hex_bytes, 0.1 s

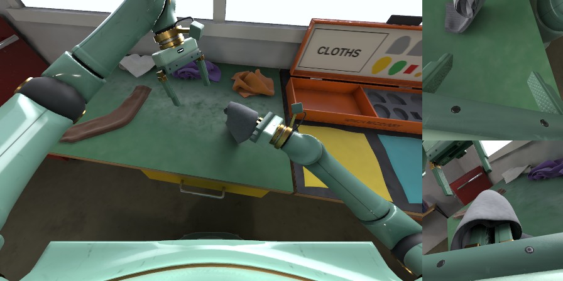R 82 343 320, -79 -3 61, 57 29 77, 7. L -56 298 363, 31 91 -29, -68 0 -73, 109. Base. Head 0 57. Camera 1280, 0 84 54, 100 0 0

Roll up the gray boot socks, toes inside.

8007FF8007F37F7839FEE80080080080080080001F800800800800800
